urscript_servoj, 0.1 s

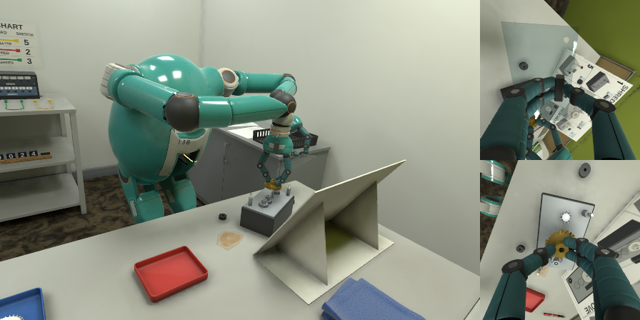R joints 103 30 -68 83 -96 94 -131, 502 24 145, 1 -1 -100, 91 42 0, 11, tips 0 -15 144, 12 13 146, -12 15 146. L joints 64 89 -47 141 -134 62 93, 487 230 186, 68 -17 -71, 73 26 64, 8, tips 0 12 145, 12 -13 146, -12 -13 146. Torso joints 429. Base. Camera 936 -712 519, -58 74 -35, 76 64 9
servoj([1.7908, 0.5181, -1.1932, 1.4500, -1.6668, 1.6386, -2.2777]) # right
rq_move(232) # right
set_thumb([0.000, -0.015, 0.144]) # right
set_index([0.012, 0.013, 0.146]) # right
set_middle([-0.012, 0.015, 0.146]) # right
servoj([1.1143, 1.5492, -0.8220, 2.4529, -2.3449, 1.0767, 1.6215]) # left
rq_move(238) # left
set_thumb([0.000, 0.012, 0.145]) # left
set_index([0.012, -0.013, 0.146]) # left
set_middle([-0.012, -0.013, 0.146]) # left
set_torso([0.429])
set_base([0.000, 0.000, 0.0000])

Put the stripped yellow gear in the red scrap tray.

servoj([1.7822, 0.6232, -1.1601, 1.5373, -1.6246, 1.6730, -2.2049]) # right
rq_move(255) # right
set_thumb([0.000, -0.006, 0.141]) # right
set_index([0.012, 0.007, 0.144]) # right
set_middle([-0.012, 0.007, 0.143]) # right
servoj([1.1155, 1.5479, -0.8221, 2.4529, -2.3439, 1.0787, 1.6214]) # left
rq_move(255) # left
set_thumb([0.000, -0.004, 0.137]) # left
set_index([0.012, 0.002, 0.139]) # left
set_middle([-0.012, 0.001, 0.140]) # left
set_base([0.000, 0.000, -0.0001])
